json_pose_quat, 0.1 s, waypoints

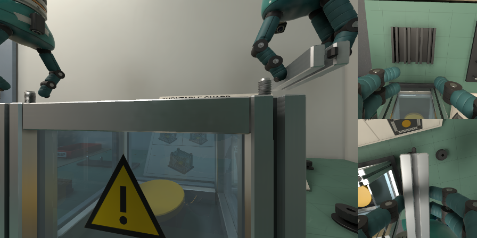R 305 -251 247, 0 -1 -100, -60 -80 1, 24, tips 0 -21 145, 12 20 146, -12 19 146. L 497 193 235, -1 0 -100, 88 -48 -1, 43, tips 0 31 145, 12 -30 146, -12 -30 146. Base. Head -17 0. Camera 186 -27 172, 96 -30 0, -30 -96 0
{"right": {"position": [0.305, -0.251, 0.247], "rotation": [0.003, 0.949, -0.316, 0.000], "gripper": 0.024, "thumb": [0.000, -0.021, 0.145], "index": [0.012, 0.020, 0.146], "middle": [-0.012, 0.019, 0.146]}, "left": {"position": [0.497, 0.193, 0.235], "rotation": [0.002, -0.859, -0.512, 0.004], "gripper": 0.043, "thumb": [0.000, 0.031, 0.145], "index": [0.012, -0.030, 0.146], "middle": [-0.012, -0.030, 0.146]}, "base": [0.000, 0.000, 0.000], "head": [-0.300, 0.000]}

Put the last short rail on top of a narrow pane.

{"right": {"position": [0.307, -0.178, 0.247], "rotation": [0.001, 0.960, -0.280, 0.000], "gripper": 0.009, "thumb": [0.000, 0.004, 0.134], "index": [0.012, 0.000, 0.138], "middle": [-0.012, -0.001, 0.138]}, "left": {"position": [0.498, 0.194, 0.236], "rotation": [0.002, -0.861, -0.509, 0.005], "index": [0.012, -0.029, 0.146], "middle": [-0.012, -0.029, 0.146]}, "base": [-0.001, 0.000, 0.001], "head": [-0.297, 0.000]}
